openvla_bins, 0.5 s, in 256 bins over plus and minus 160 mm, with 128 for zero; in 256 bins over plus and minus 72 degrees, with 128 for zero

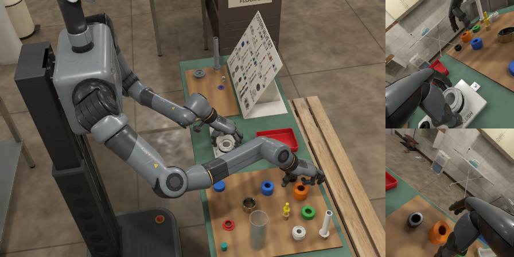R 377 184 1521, 8 70 71, 99 -15 3, 96, tips 17 -13 122, 29 106 124, 6 107 124, -13 40 67. L 130 61 1715, 7 71 70, -100 0 10, 67, tips 17 -5 123, 27 -88 125, 6 -88 125, -13 -41 66. Base. Camera 1310, -8 -71 -70

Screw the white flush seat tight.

128 128 128 128 128 128 255 128 128 128 128 128 128 128 128 128 128 128 128 128 128 128 124 84 83 177 128 128 128 128 128 128 128 128 128 128 128 128 128 128 128
